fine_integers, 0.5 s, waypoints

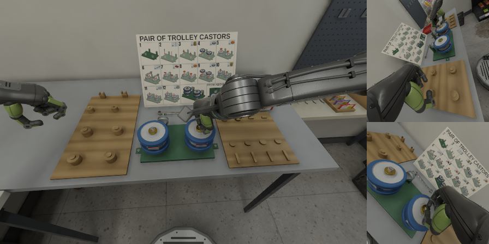R 420 -56 109, 0 0 -100, 94 33 0, 2, tips 17 34 106, 18 57 108, 7 45 63, -10 43 56, -22 42 51. L 388 369 167, 2 0 -100, -56 83 -1, 13, tips 18 -27 106, 17 -67 107, 6 -44 75, -10 -40 66, -22 -39 59. Base. Head 0 48. Camera 100 1 489, 67 0 -75, 0 -100 0
42018,-5581,10875,18157,25602,53,195,1749,3432,10564,1834,5722,10833,662,4533,6263,-1015,4324,5587,-2201,4198,5110,38814,36866,16736,-9113,29924,-123,1305,1764,-2708,10589,1746,-6668,10736,626,-4359,7462,-1010,-4019,6566,-2151,-3889,5950,0,0,0,11,8392

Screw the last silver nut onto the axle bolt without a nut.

41795,-5541,10878,29085,11819,166,0,1807,3817,10369,1960,5152,10429,665,4460,6252,-1026,4350,5561,-2123,4104,5109,38800,36937,16696,-9126,29923,-129,1318,1770,-2697,10592,1742,-6677,10737,625,-4362,7474,-1017,-4016,6522,-2158,-3898,5996,21,71,1,40,8372
